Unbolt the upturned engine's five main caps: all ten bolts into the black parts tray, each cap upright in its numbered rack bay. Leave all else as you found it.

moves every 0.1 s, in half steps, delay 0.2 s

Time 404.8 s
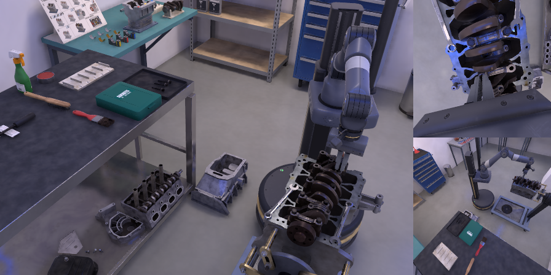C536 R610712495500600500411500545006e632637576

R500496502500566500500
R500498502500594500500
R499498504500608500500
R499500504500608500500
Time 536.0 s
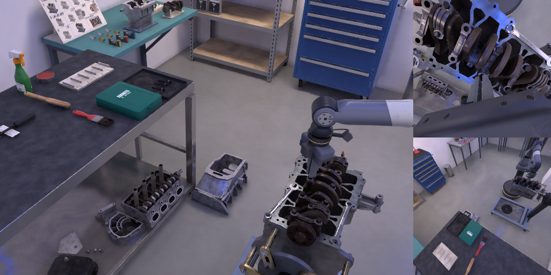C536 R584710486500600500514500401006e666635471

R502498500500608500500
R502500500500608500500
R504498501502610500500
R504498501502610500500
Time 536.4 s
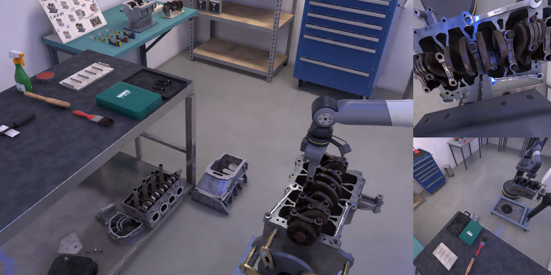C536 R584710486500600500430500429006e666635472

R504498501500610502500
R504498501500610502500
R502496500500610500500
R502498500500610500500
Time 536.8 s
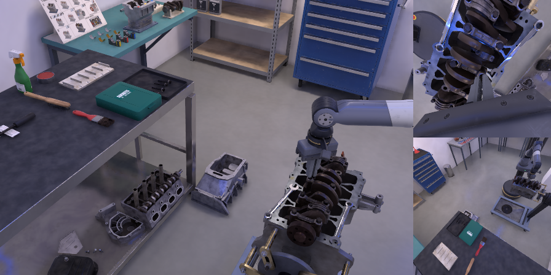C536 R584711486500600500400500493006e666635471

R502500500500610500500
R504498501500608500500
R502498500500608500500
R502498500500610502500
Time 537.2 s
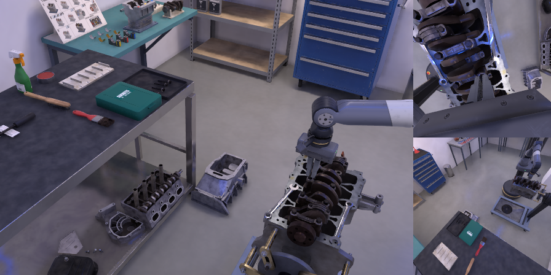C536 R584710486501600500434500575006e666635471

R502498500500602500500
R504502501500566500500
R502508500
R502512500
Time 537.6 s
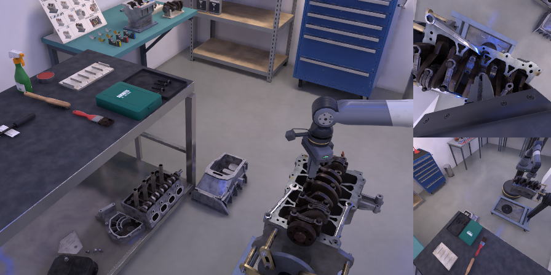C536 R584710486500600500493500600006e666635472

R502514500
R502516500500500500500
hold
hold
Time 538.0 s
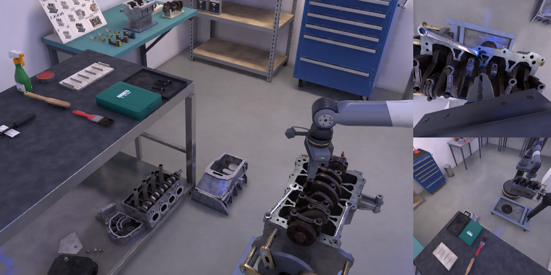C536 R584711486500600500498500600006e666635471

R502516500500484498500
R502516500500464498500
R502516500500432500500
R502518500500404500500
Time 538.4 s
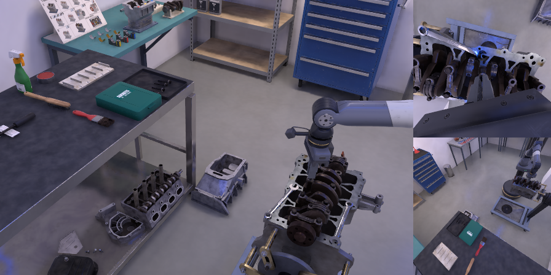C536 R584711486500600500490500600006e666635471

R502516500500390498500
R502516500500386498500
R502516500500386498500
R502518500500388498500
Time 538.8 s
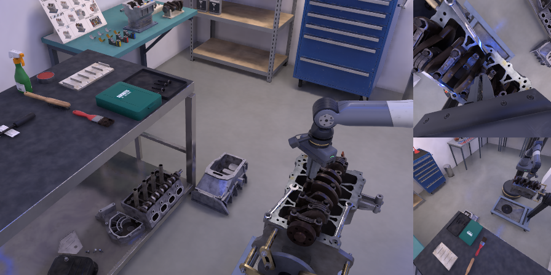C536 R584711486500600500429499571006e666635471

R502516500500390498500
R502516500498388500500
R502516500498388500500
R502516498500388498500
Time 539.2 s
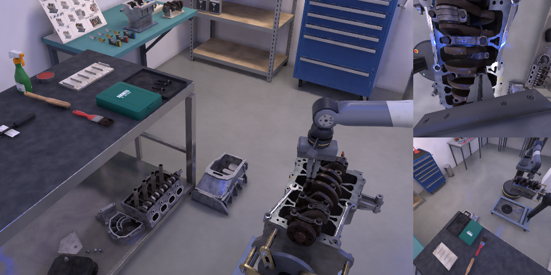C536 R584711486500600500400500496006e666635471

R502516498500386498500
R502516498500388500500
R502516498500388500500
R502516498500386498500
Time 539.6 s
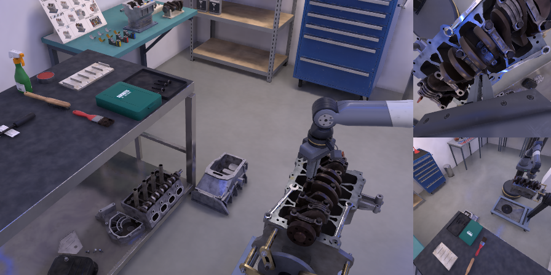C536 R584711486500600500434500425006e666635471

R502516498500388498500
R502516498500388498500
R502516498500388498500
R504516499500388498500
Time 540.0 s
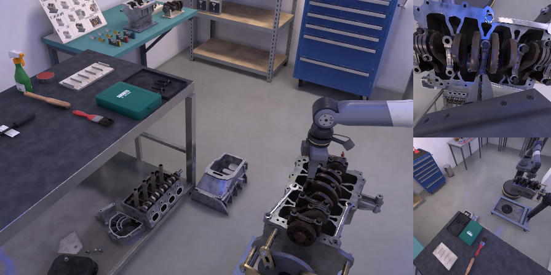C536 R584711486499600500511501401006e666635471

R502516498500388498500
R502516498500388498500
R502516498500388498500
R502516498500388498500
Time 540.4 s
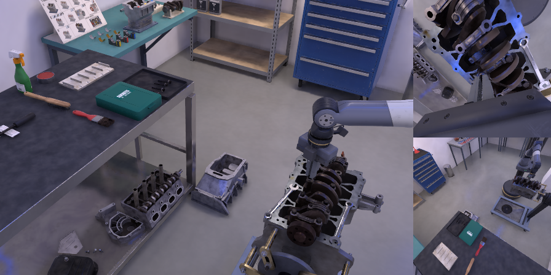C536 R584711486499600500586501449005e666635471

R502516500500390498500
R502516500498388498500
R504516501498388500500
R504516501500388500500
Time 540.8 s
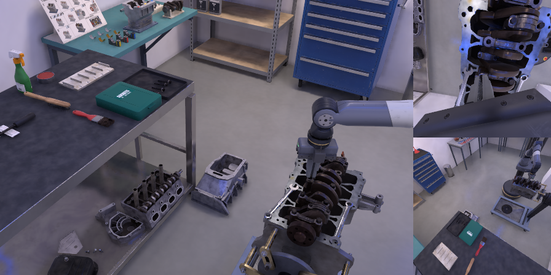C536 R584711486500600500598500517005e666636471

R504516501500388500500
R504516501500396498500
R504516501500434498500
R504516501500474498500
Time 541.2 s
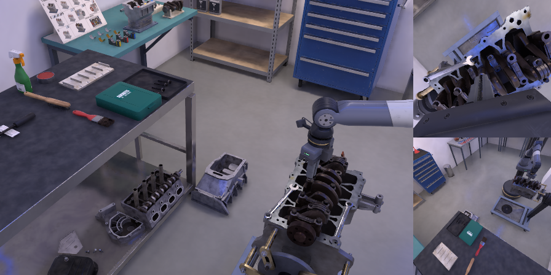C536 R584711486499600500547500588005e666635471

hold
hold
R504504501
R504494499500502500500
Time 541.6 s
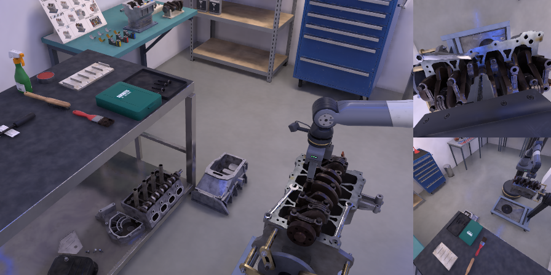C536 R584711486500600500537500593005e666635471

R504490499500514500500
R502490500500532500500
R502496502500564500500
R502500502500594500500
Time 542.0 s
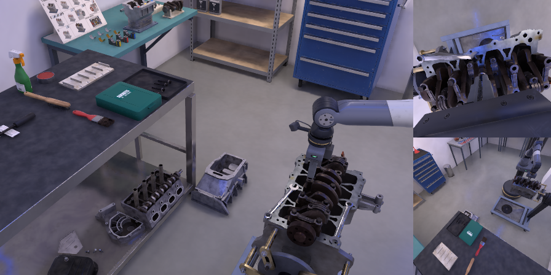C536 R584710486500600500544500590006e666635471

R504498501500608500500
R504498501500610500500
R502498500500610500500
R502498500500610500500
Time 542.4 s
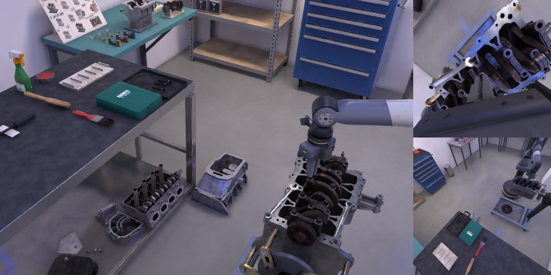C536 R584710486500600500591500540006e666635471

R504500501500610500500
R504500501500610500500
R502498500500608500500
R502498500500608500500
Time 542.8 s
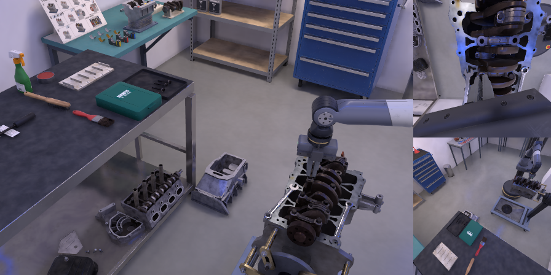C536 R584710486500600500592500460006e666635471

R502498500500610502500
R502498500500612500500
R504498501500610500500
R504500501500610500500
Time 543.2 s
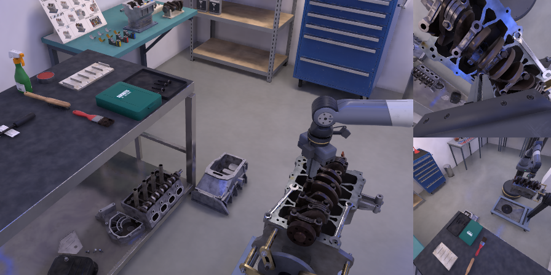C536 R584710486500600500534500406006e666635471

R504498501500610500500
R504498501500610500500
R502498500500610500500
R502498500500608500500
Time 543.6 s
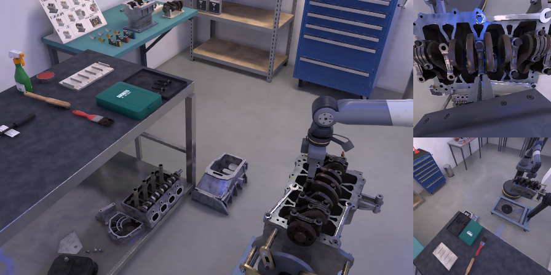C536 R584710486500600500445500416006e666635471

R502500500500610500500
R504498501500610500500
R504498501500610500500
R504498501502610500500
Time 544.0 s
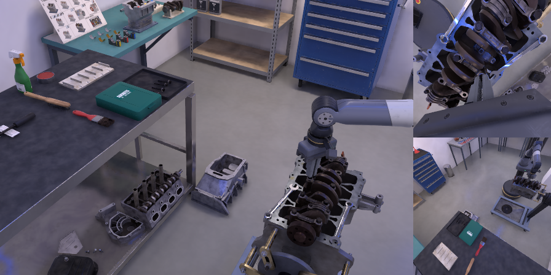C536 R584710486501600500404500472006e666635471

R502498500502610500500
R502498500500610502500
R502498500500612502500
R502498500500610500500
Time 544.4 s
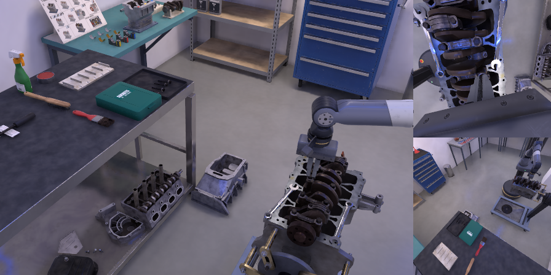C536 R584710486501600500414500552006e666635471

R502498500500608500500
R504498503500602500500
R504502501500564500500
R504508501500522500500
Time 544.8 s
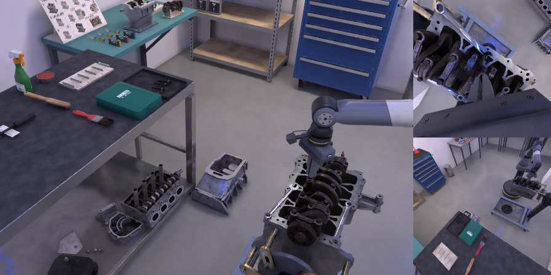C536 R584710486500600500479500598006e666635471

R502514500
R502514500
R502516500500500500500
hold
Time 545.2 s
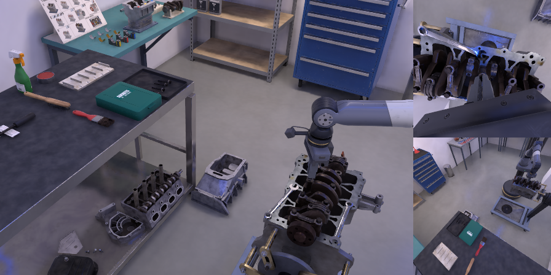C536 R584711486500600500498500600006e666635471

hold
R502516500500484500500
R502516502500464500500
R502516502500432498500
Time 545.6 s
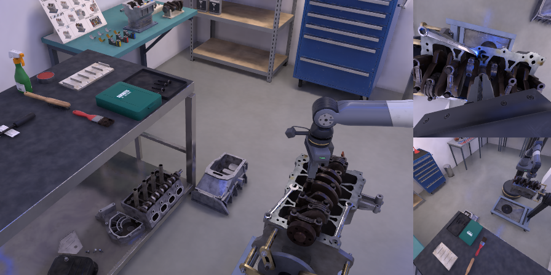C536 R584711486500600500497500600006e666635471

R502516502500404498500
R502516502500390500500
R502516500500388500500
R502516502500388498500
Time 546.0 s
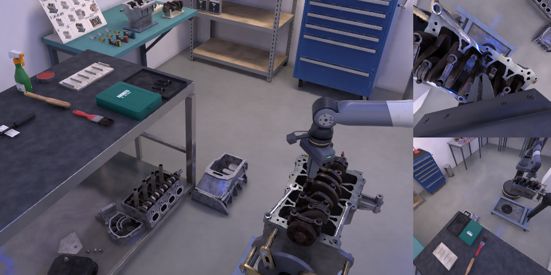C536 R584711486499600500437500578006e666635471

R502516502500388498500
R502518500500388500500
R502518500500388500500
R502516500500388498500
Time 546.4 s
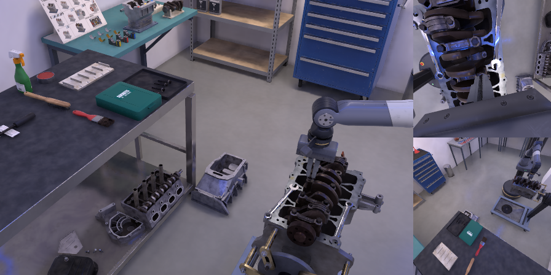C536 R584711486500600500401500517006e666635471

R502516500500390498500
R502516498500388498500
R502516498500388498500
R502516498498388498500
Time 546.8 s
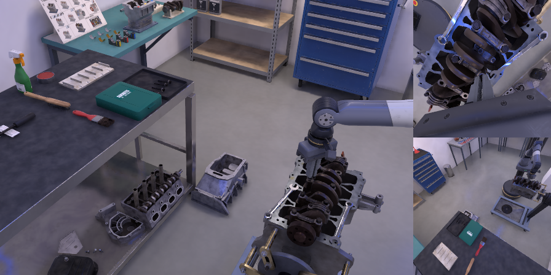C536 R584711486499600500421500439006e666635471

R504516499498388498500
R504516499500386498500
R504516499500386498500
R504516499500388498500
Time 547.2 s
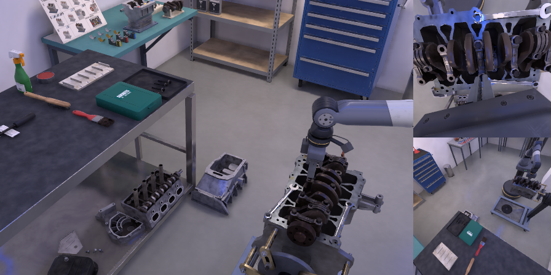C536 R584711486499600500490500400006e666635471

R504516499500388498500
R504516499500388498500
R504516499500390498500
R504516501500388498500
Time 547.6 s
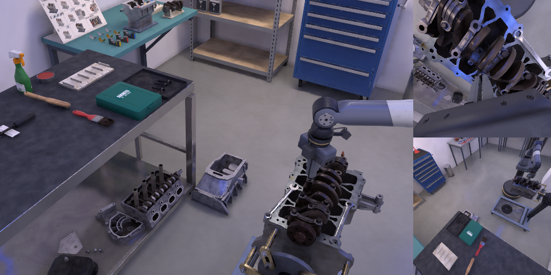C536 R584711486499600500566501425005e666635471

R504516501500388498500
R504516501500388498500
R504516501500388498500
R504516501500388498500
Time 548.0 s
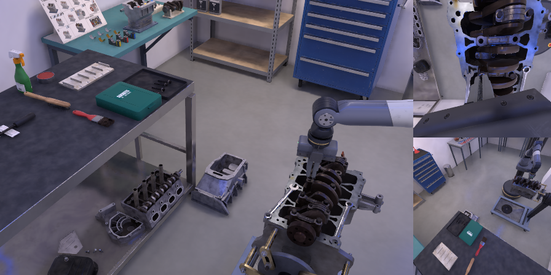C536 R584711486499600500600501498005e666635471

R504516501500386498500
R502516500500388498500
R502516500500396498500
R502516500498434500500
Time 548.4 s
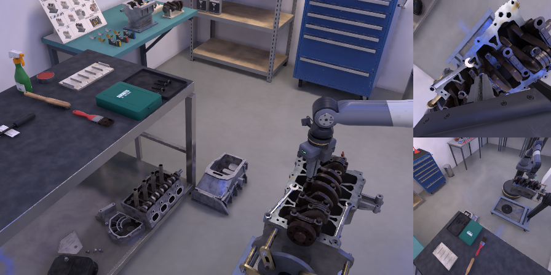C536 R584711486500600501570500572005e666635471

hold
hold
R502516500500498498500
hold
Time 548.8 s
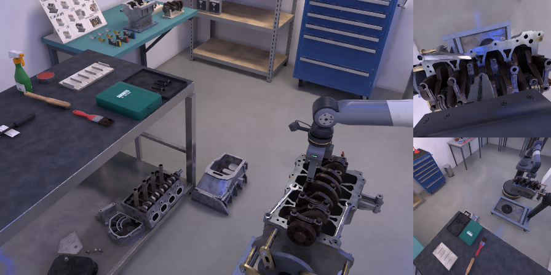C536 R584711486499600500538500593005e666635472

hold
R502504500
R500494500500502500500
R500492500500514500500
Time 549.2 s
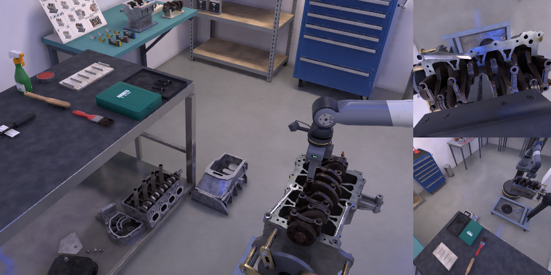C536 R584711486500600500537500593005e666635471

R502492500500534500500
R504496501500566500500
R504496501500594500500
R504496501500606500500
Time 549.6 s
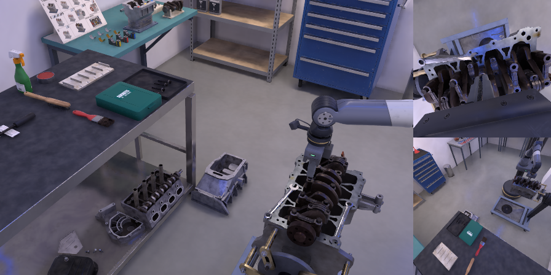C536 R584710486500600500561500579006e666635471

R504498501500608500500
R502498500500610500500
R502498502500610500500
R504500503502610500500
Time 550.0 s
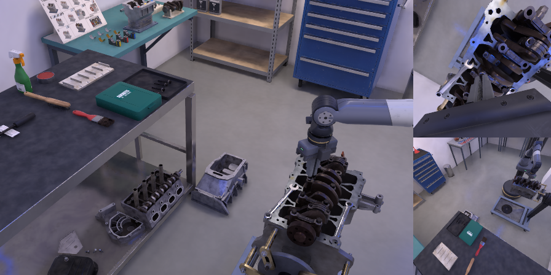C536 R584709486500600500598500521006e666635471

R504500501502610500500
R502498498500608500500
R502498500500610500500
R504498503500610500500
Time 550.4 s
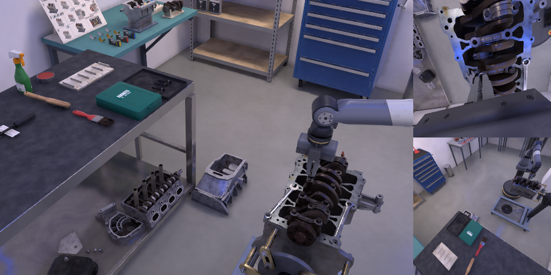C536 R584710486500600500576500435006e666635471

R504498501500610502500
R504498501500610502500
R502498500500610500500
R502498500500612500500
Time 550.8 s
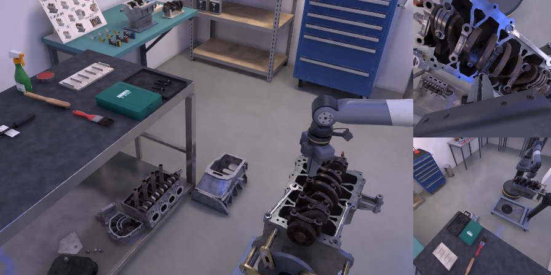C536 R584710486500600500515500401006e666635471

R504500501500610500500
R504498501500610500500
R504498501500608500500
R504498501500610502500
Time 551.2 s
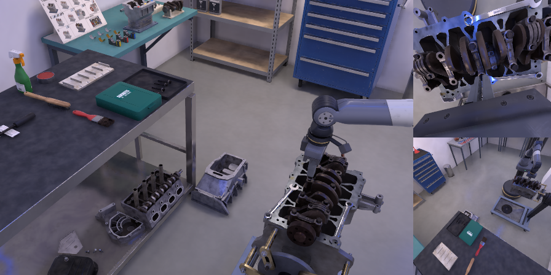C536 R584710486500600500437500422006e666635471

R504498501500612502500
R504498501500608500500
R502498500500610500500
R502500500500610500500
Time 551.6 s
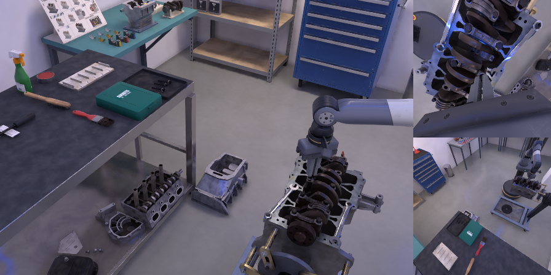C536 R584710486500600500400500493006e666635471

R502500500500610500500
R502498500500610500500
R504498501500610502500
R504498501500610502500
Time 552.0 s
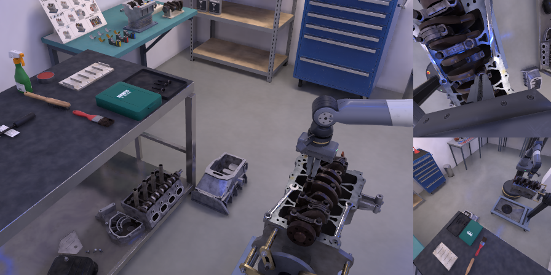C536 R584710486501600500427500568006e666635471

R502498500500602500500
R500502500500562500500
R502508500500522500500
R504512501500504500500
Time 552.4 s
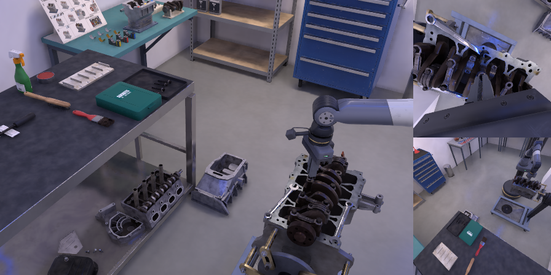C536 R584710486500600500494500600006e666635471

R504514501
R504516501
hold
hold
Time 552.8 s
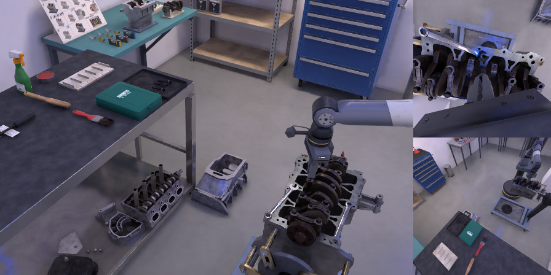C536 R584711486499600500498500600006e666635471

R504516501500484498500
R504516501500464498500
R504516501500432498500
R504516501500404498500
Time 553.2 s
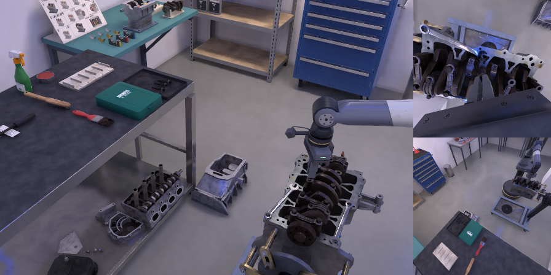C536 R584711486499600500480500598006e666635471

R504516501500390498500
R502516500500388498500
R502516500500388498500
R502516500500388498500
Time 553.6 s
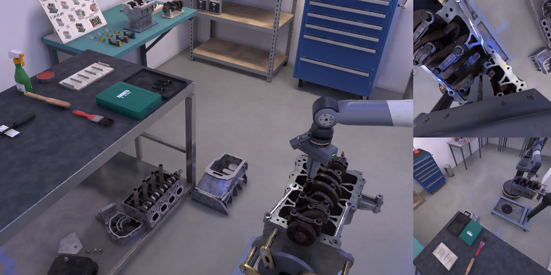C536 R584711486500600500423499563006e666635471

R502516500500388500500
R502516500500388500500
R502516500500388498500
R502516500500388498500
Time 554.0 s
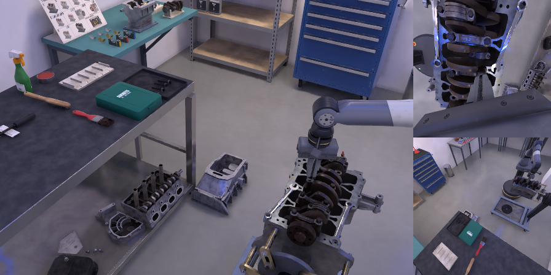C536 R584711486499600500401499486006e666635471

R502516500498388498500
R502516500498388498500
R502516500500388500500
R502516500500388500500
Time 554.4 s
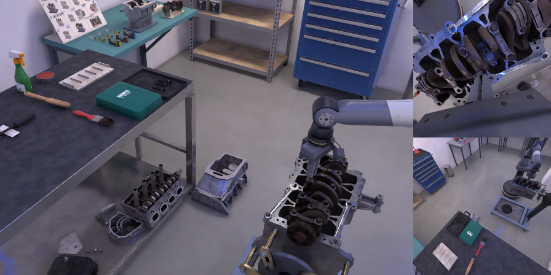C536 R584710486500600500443500418006e666635471

R502516500500388498500
R502516498500390498500
R502516498500388498500
R502518498500386498500
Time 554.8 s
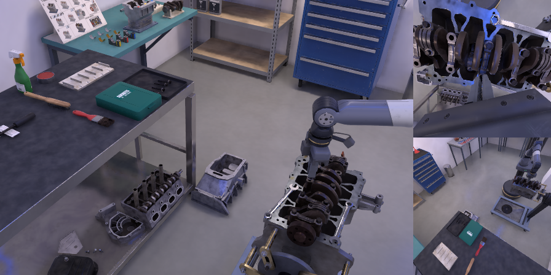C536 R584710486500600500520500402006e666635471

R502516498500386500500
R502516498500390500500
R502518498500388498500
R502518498500390498500
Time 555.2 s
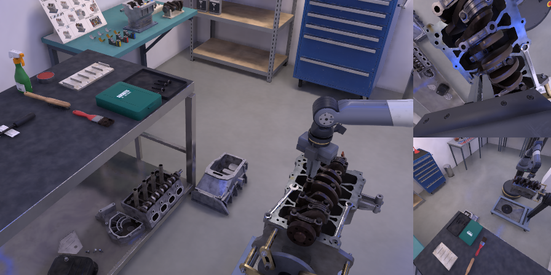C536 R584710486499600500586501449005e666635471

R502518498500388498500
R502518500500386498500
R502516500500388498500
R502516500498390498500
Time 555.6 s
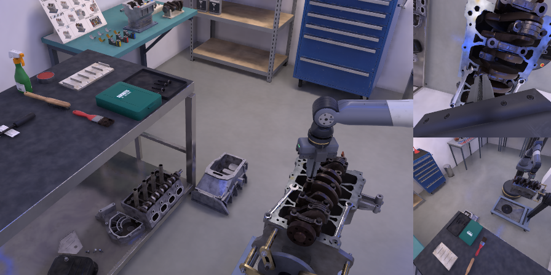C536 R584710486500600501596500528005e666635471

R504516499498388500500
R504516499500396500500
R504516499500432498500
hold
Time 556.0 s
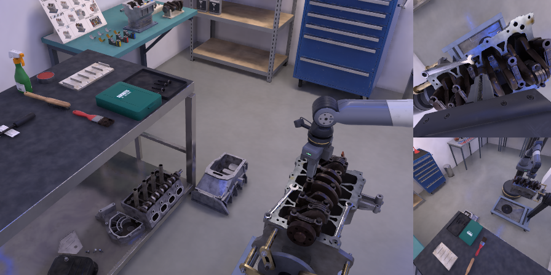C536 R584710486499600501542500591005e666635471

hold
hold
R504504501
R504492501
R504490499500514500500
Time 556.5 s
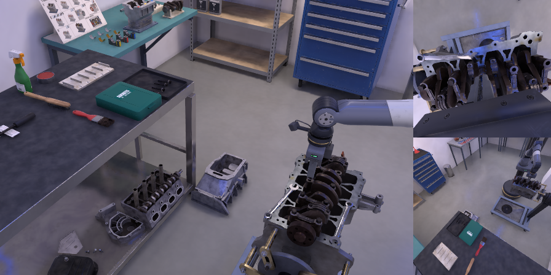C536 R584710486500600500538500593005e666635471

R502492498500534502500
R502496500500566500500
R502498502500594500500
R502498500500608500500
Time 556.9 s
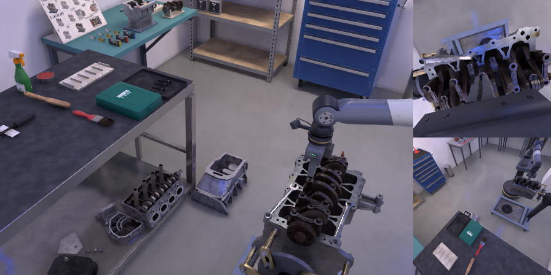C536 R584709486500600500554500584006e666635471

R502498500500610500500
R502498500500610500500
R504498501500608500500
R504498501500610500500
